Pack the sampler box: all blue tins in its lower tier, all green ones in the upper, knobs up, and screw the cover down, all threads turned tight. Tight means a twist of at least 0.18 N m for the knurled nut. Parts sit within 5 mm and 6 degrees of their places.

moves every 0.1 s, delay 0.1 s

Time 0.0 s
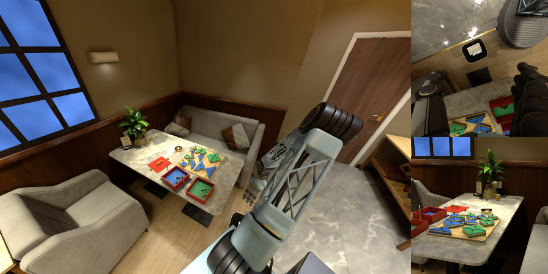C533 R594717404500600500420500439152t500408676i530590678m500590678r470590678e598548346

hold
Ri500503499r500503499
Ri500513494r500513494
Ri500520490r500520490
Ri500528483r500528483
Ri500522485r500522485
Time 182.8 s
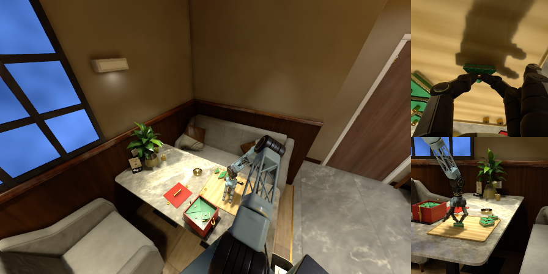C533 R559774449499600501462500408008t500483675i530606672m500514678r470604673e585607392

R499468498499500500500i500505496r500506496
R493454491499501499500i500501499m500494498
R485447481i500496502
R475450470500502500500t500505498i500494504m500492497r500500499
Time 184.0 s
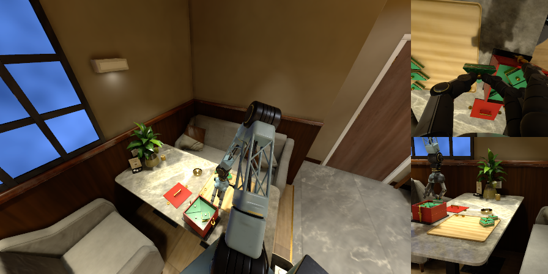C533 R531733411500600501452501412008t500483675i530597676m500514678r470604672e557555380

R465489455498503500500i500499500m500486494r500499500e478485492
R470492457499503501500r500503498e484490494
R471493461500503501500r500503498e474489494
R471495462499503500500r500499500
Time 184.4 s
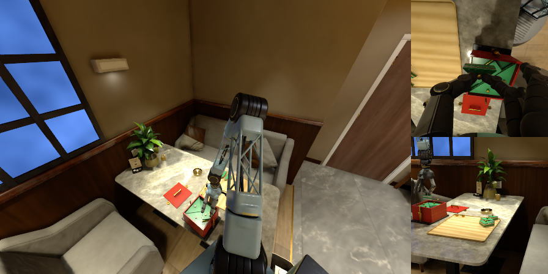C533 R517728393500600501448501415008t500483676i530594676m500514678r470603673e542547376

R477502468499503500500r500498501e473498501
R483511475499502500500e498512511
R487517480m500487495r500496502e516523519
R489518483500502500500t500506497m500490496r500497502e518526521
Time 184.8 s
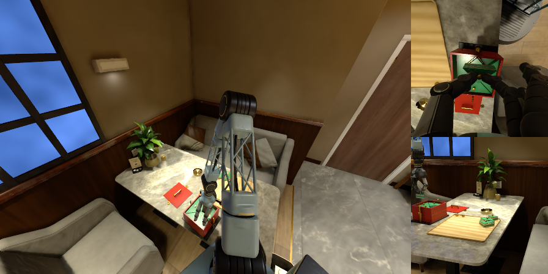C532 R508727381500600501445501416008t500483676i530594676m500514678r470604672e534546377

R489521486t500504499m500494498r500497501e517531523
R492526492i500503499r500500499
R497522497t500504499i500505498r500502499
R500512499t500505498i500505498m500493497r500499500
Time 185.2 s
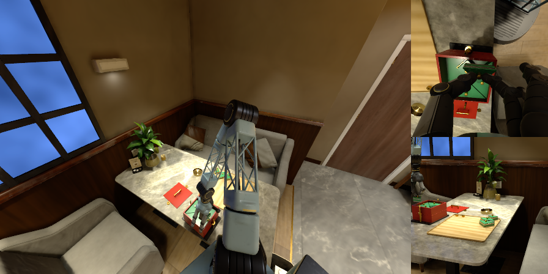C532 R503737374500600500444501417009t500482676i530595676m500514678r470600674e541559386

R499504499t500504498i500502499r500497501
Ri500502499m500494498r500499500
R500501500i500502499
Ri500503499r500503499
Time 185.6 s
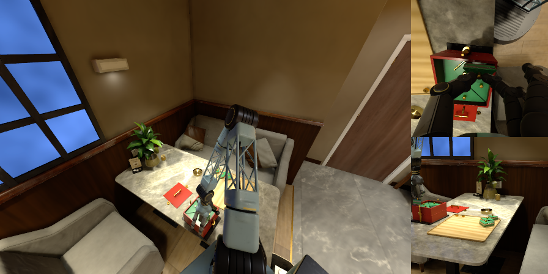C532 R503741374500600500444500417009t500482676i530599674m500514678r470599674e542564389

hold
hold
R499503502
R497506502500501500500
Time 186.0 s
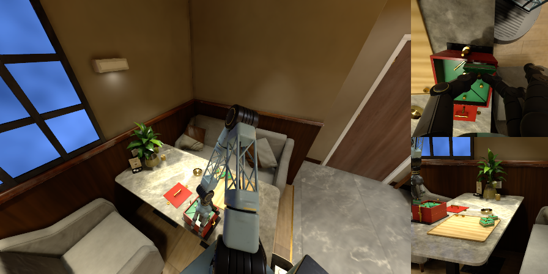C533 R503741374500600500444500417009t500482675i530602673m500515678r470602673e542564389

R497509501
R498511500
R500510498
R501507498
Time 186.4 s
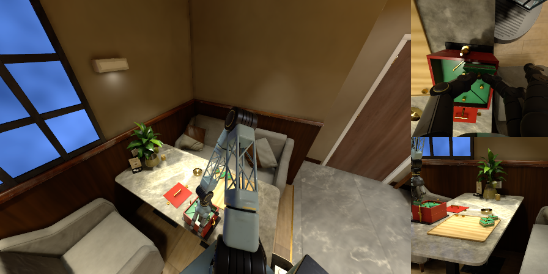C533 R502744374500600500443500418009t500482675i530602673m500515678r470602673e543568391

R501505498
R501503499
hold
R500501499
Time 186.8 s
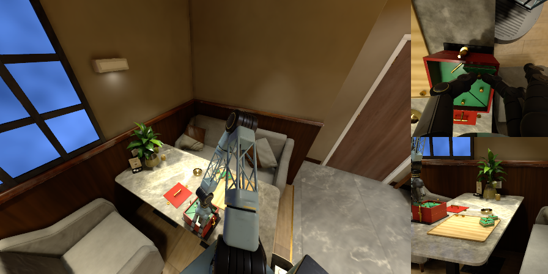C533 R502747373500600500443500418009t500482675i530602673m500515678r470602673e544572393

hold
hold
hold
R500501501
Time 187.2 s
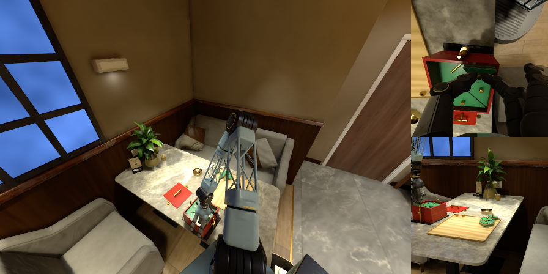C533 R502747373500600500443500418009t500482675i530602673m500515678r470602673e545572393

R501502502
R500505501
R500507500
R500509500
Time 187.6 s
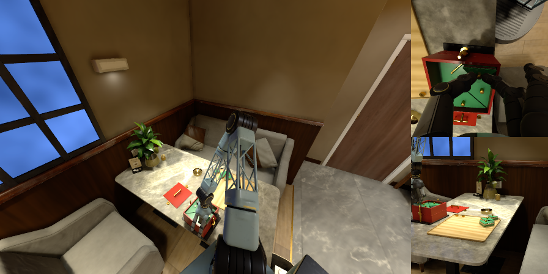C533 R502749374500600500443500418009t500482675i530602673m500515678r470602673e545573394

R500510501
R500513500
R499515500
R500513500
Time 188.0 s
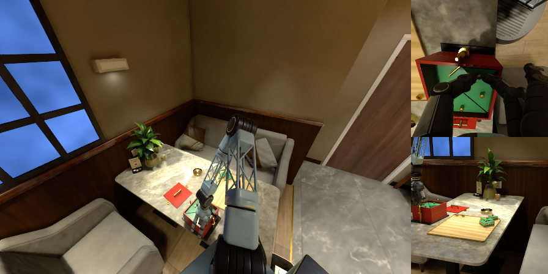C533 R502754374500600500443500418009t500482675i530602673m500515678r470602673e546579396

R500509500
R500505500
R500503500
Ri500500499m500493497
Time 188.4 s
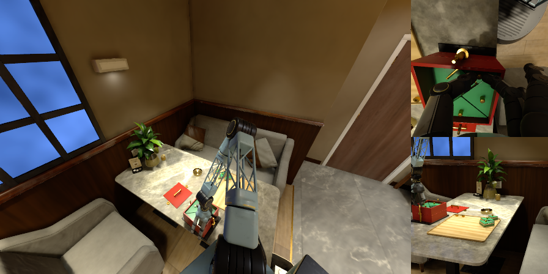C533 R502757374500600500443500418009t500482675i530602673m500515678r470602673e547584398

Rt500505499i500499500m500491497r500498500
Rt500506498i500497501m500490496r500497501
Rt500507498i500495502m500489496r500496502
Rt500506498i500497502m500491496
Rt500502499i500501500m500497499r500501500
R500501499t500499500i500503498m500501500r500502499
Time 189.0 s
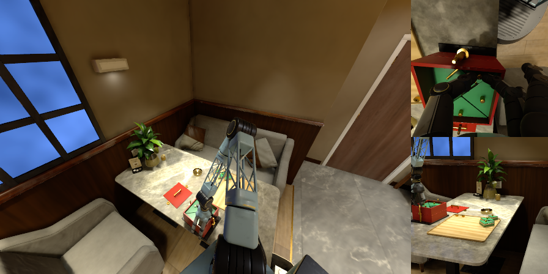C533 R502757374500600501443501418009t500483675i530598675m500515678r470598675e547584398

hold
R500500500t500498500i500502499m500501500
Rm500501500
Rt500497500m500502500
R500498500t500497500m500503500
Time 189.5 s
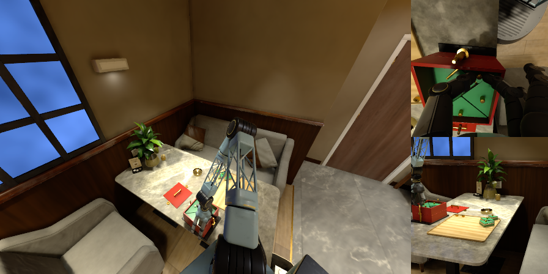C533 R502757374500600500443500418012t500481675i530602673m500516678r470600674e547584398

R500493500m500502500
R500481501500501500500t500499500i500507496m500502500r500508495
R502470503500504500500t500498500i500515491m500503500r500516490
R506461511500512500500t500497500i500518488m500504500r500518488
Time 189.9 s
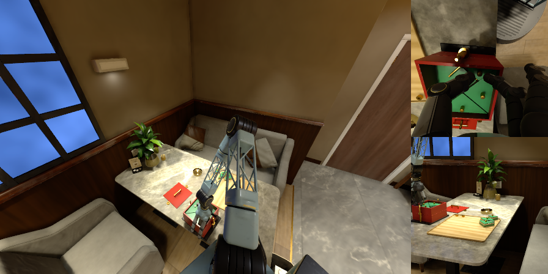C533 R502753374500600500442500418017t500478675i530603672m500519678r470602673e546579396

R512459521499522500500i500514489r500515489
R518468534499535500500i500509493r500510492e504458473
R522481542500544500500i500506495m500501500r500506495
R525492547500549500500
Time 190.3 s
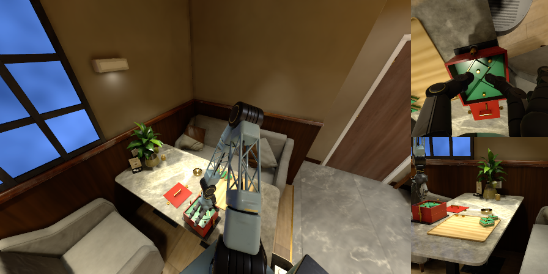C532 R508737385500600500416500446023t500476675i530623659m500522678r470622659e546560386

R525495549500550500500r500502499
R523496548500550500500i500502498e525504496
R523496547500550500500e526506497
R523496547500550500500e520507499
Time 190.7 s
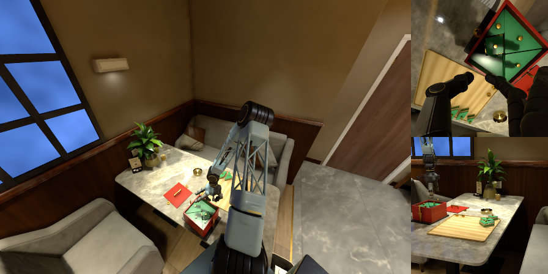C533 R517735404500600500401500515024t500475675i530622659m500523678r470625657e555558383

R522496547500550500500e514507501
R522497547501550500500e509508502
R524497547501550500500e506508503
R524496547500550500500e503508504
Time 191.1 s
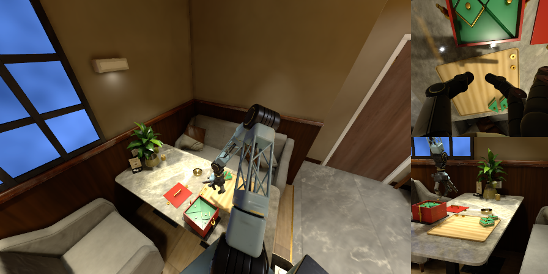C533 R526733424500600500437500578024t500475675i530622659m500523678r470625657e562561383

R522495547500550500500e499508506
R521495547501549499500e496509507
R523496547501549499500e494510508
R524497546501549500500e492512510
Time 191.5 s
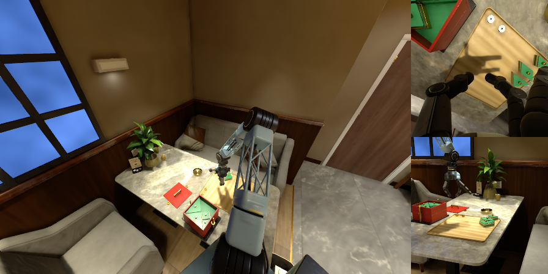C533 R536731444500600499505501600024t500475675i530622659m500523678r470625657e562565385

R523497547501550500500e490514512
R522495547501550499500e488514512
R522494547500549499500
R523494547501549499500
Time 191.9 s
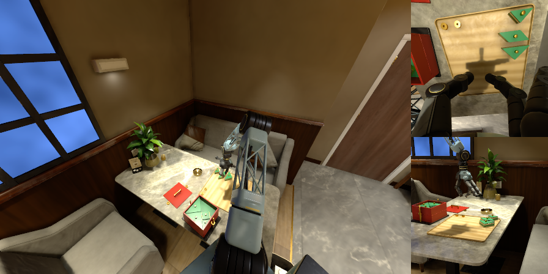C533 R545730464500600499570501571024t500475675i530622659m500523678r470625657e559571389

R523495548501550499500
R523496547501550499500e487525515
R524496546501549499500
R523495542501545499500
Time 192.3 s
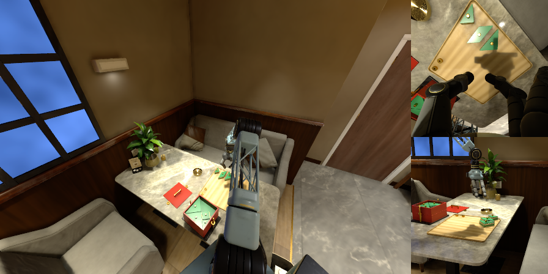C533 R555728483500600499600501507024t500475675i530622659m500523678r470625657e553581396

R519494538501540500500
R513496528501530500500
R509498517501519499500
R505500507501509499500
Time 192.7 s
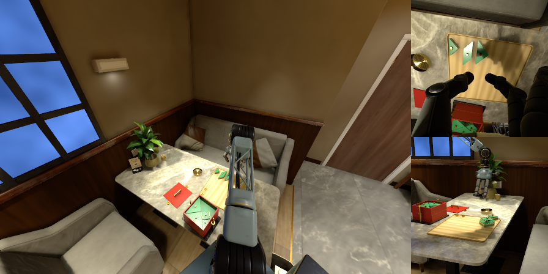C533 R562726497499600499590501456024t500475675i530622659m500523678r470625657e549593401

R502499502
hold
hold
hold
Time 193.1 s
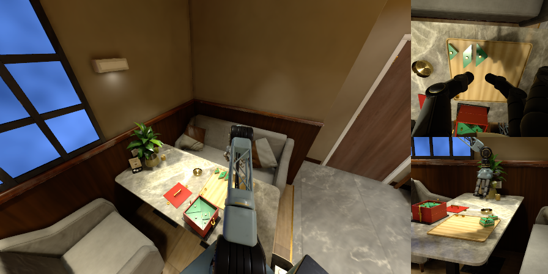C533 R563726498500600500588500452024t500475675i530622659m500523678r470625657e548595402

R500503500e502504500
R500508500e502510500
R500516500e501517500
R500521500e500521500
R500526500e500526501
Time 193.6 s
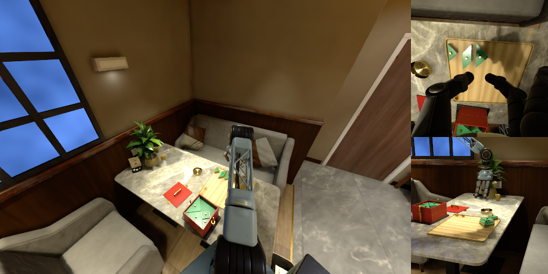C532 R563726499500600500588500452024t500475675i530622659m500523678r470625657e549596402

R500529500e500528501
R500528500e500527501
R500524499e500524500
R500523499e500523500
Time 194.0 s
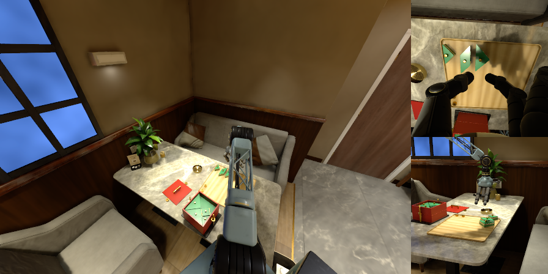C533 R563728499500600500588500452024t500475675i530622659m500523678r470625657e549596402

R500524499e500524500
R500523500e500524500
R500523500e500524500
R500523500e500524500
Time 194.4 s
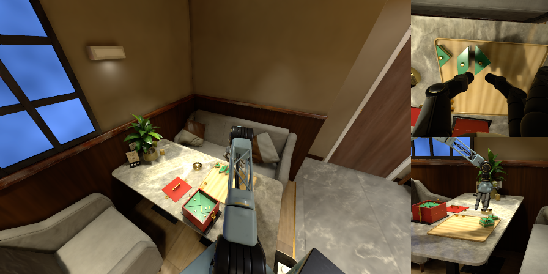C533 R563728498500600500588500452024t500475675i530622659m500523678r470625657e549596402

R499524500e500524500
R499522500e500523500
R500517500e500520499
R500511499e501513499
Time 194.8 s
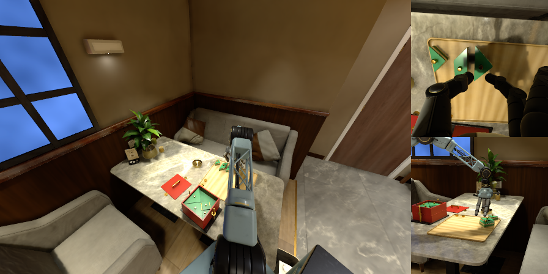C533 R563728499500600500588500452024t500475675i530622659m500523678r470625657e549597402

hold
R500500500
hold
hold
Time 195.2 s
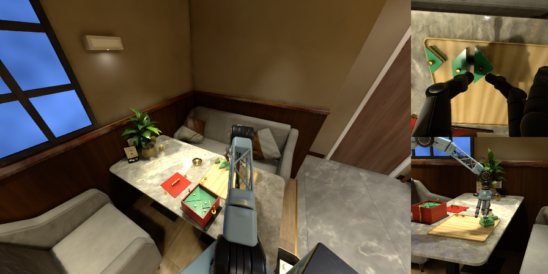C533 R563726499500600500588500452024t500475675i530622659m500523678r470625657e549594401

hold
R501506500t500501500i500502498m500498500
R503513499500501500500m500498499
R503520499t500504499i500500499m500493498r500498502
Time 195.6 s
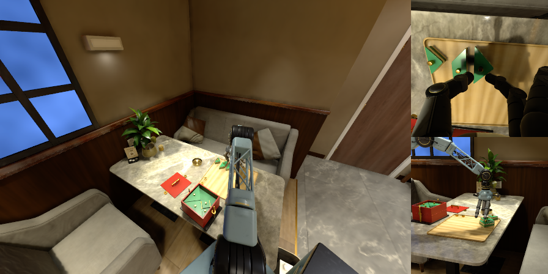C533 R563726499500600500588500452024t500475675i530622659m500523678r470625657e549595402

R502521499500501500500t500502500i500503497m500499500r500500499
R501517499i500503497m500497500r500499500
R500513498t500499501i500505495m500502501r500501499
R500507499t500501500i500504496m500498500r500503497
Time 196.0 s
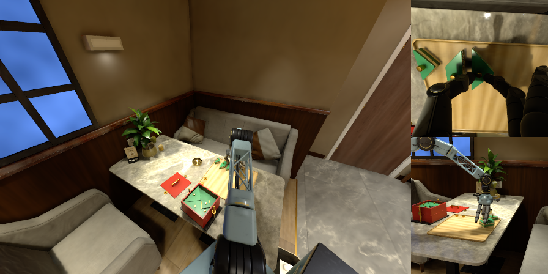C533 R564734498500600500587500451018t500478675i530620661m500519677r470621660e550601403

Rt500500501i500505496m500502501r500505496
Rr500505496
hold
R500500500t500502500m500499500r500501499
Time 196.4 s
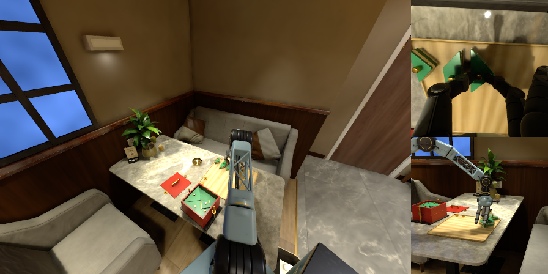C533 R564736498500600500587500451019t500478676i530621660m500520678r470623658e550602403

R501501500t500503499i500502498m500496499
R501503501t500502500i500502498m500499500
Rt500505500m500496500
R500502500m500496500
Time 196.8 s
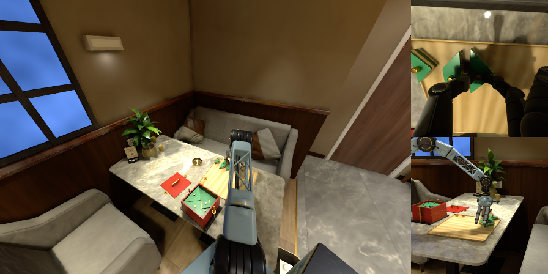C533 R564737498500600500587500451015t500479676i530622659m500518678r470623659e550602403

Rt500500499
Rt500499499m500496500
Rt500503499m500499500
R500501500t500508498i500500499m500494498r500499500
Rt500512497i500496503m500490496r500495504
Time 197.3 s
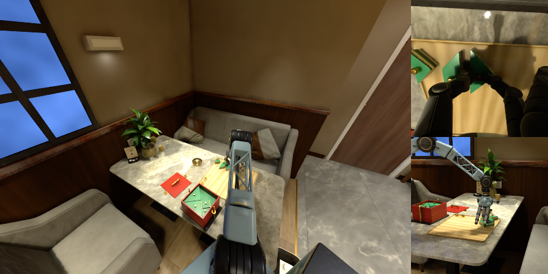C533 R564737498500600500587500451011t500480676i530622659m500514678r470623659e550602403

R500500500t500512496i500493506m500487495r500492506
Ri500493505r500493505
R501499500t500510496i500495504r500496503
R500499500i500496503r500499501
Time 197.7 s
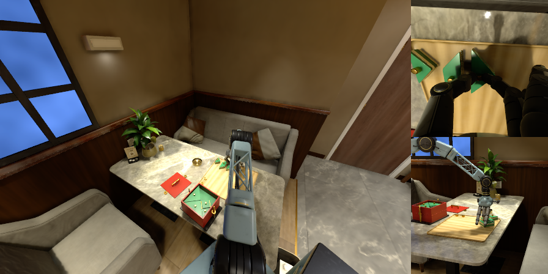C533 R564737498500600500587500451009t500482676i530613667m500514678r470610669e550602403

R500497500i500494504
R499494500t500507498i500497502m500491497r500500499
R500490500t500504499i500499500m500495498r500500499
R500479499i500501499r500502499
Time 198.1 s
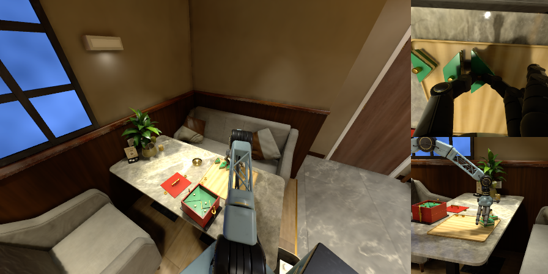C533 R564736498500600500587500451008t500483676i530608670m500514678r470609670e550602403

R499466497r500497502
R494454488500498500500t500505498i500497501m500493497r500495503
R488449478500496500500t500507497i500496502m500490496r500497502e497445481
R482456465499493500500t500508497i500494503m500489496r500497501e496440476
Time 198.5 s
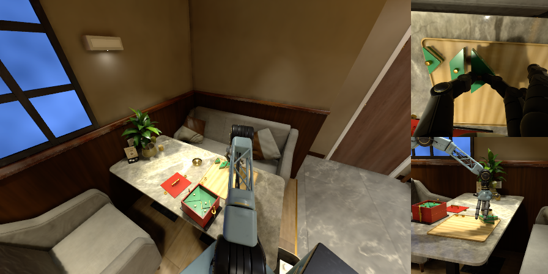C533 R563723496500600500588500452009t500482676i530607670m500515678r470606671e549590400

R478468454499491500500t500509497i500493504m500487495r500497502e494442474
R473478446499490500500t500510496i500493504m500486494e491445472
R471482441499490500500i500494503r500496502e490449470
R470483439499489500500r500499500e490453469
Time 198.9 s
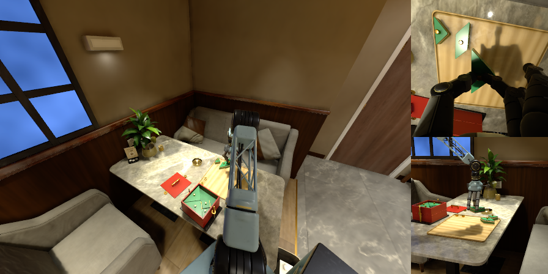C533 R557710482500600501592500460008t500483676i530600674m500514678r470603673e546566389

R470484440499489500500r500499500
R470484442498488500500i500498500r500498501
R469483442498489501500
R469483441499489501500
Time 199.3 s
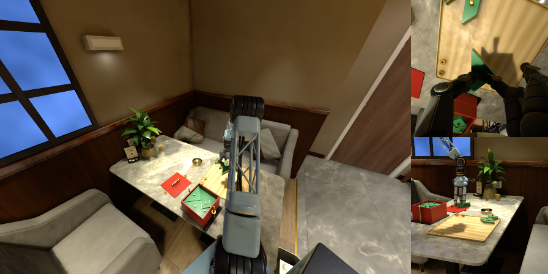C533 R543702454500600501597500477008t500483676i530595676m500514677r470600674e541547376

R469483440499489500500e490466465
R470482439499489500500
R472482439498489500500
R473483439498488500500
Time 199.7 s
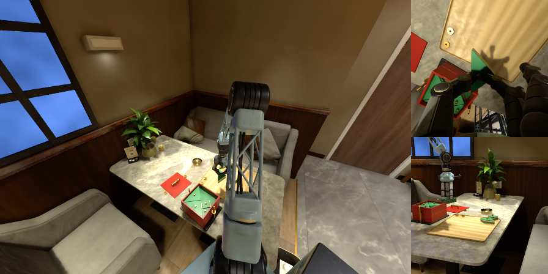C533 R532696433500600501600500491008t500483676i530594676m500514677r470598675e537532361

R471486440499488500500
R473498447499490501500
R477514456499492501500e492496494
R486526472498494500500e494507513
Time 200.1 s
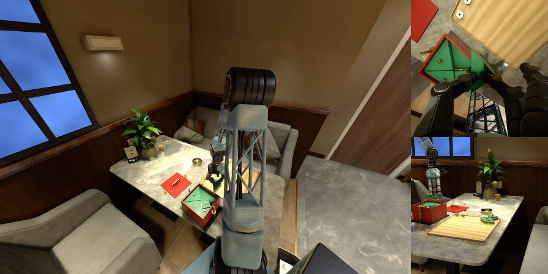C532 R520690406500600501600500509008t500483676i530594676m500514677r470598675e531521347

R493530486
R497524495
R499514499
R500505500
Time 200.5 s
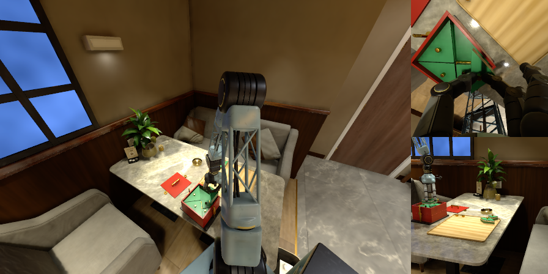C533 R516701397500600499599500514008t500483676i530594676m500514677r470598675e528526353

R501502499
R500502499
hold
R500500500
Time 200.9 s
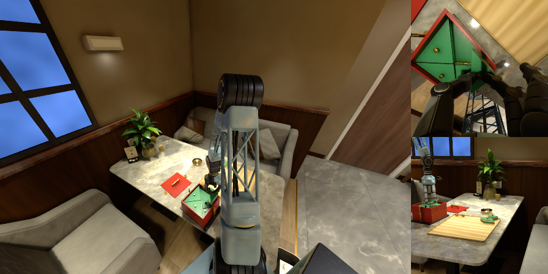C533 R516703397500600499599500514008t500483676i530594676m500514677r470598675e528527355

hold
hold
R499502500
R498505500
R498509501
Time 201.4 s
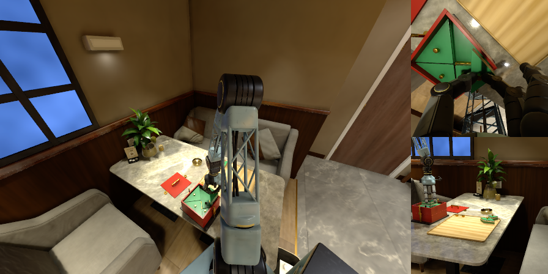C533 R515703398500600499599500514008t500483676i530594676m500514677r470598675e527527355

R499511501
R500510501
R502509500
R503506500
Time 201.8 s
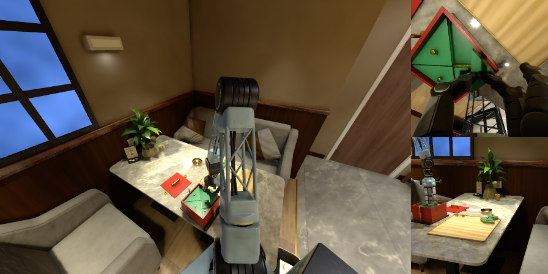C533 R515707398500600499599500514008t500483676i530594676m500514677r470598675e526530359

R502503500
R501502500
hold
R500501500
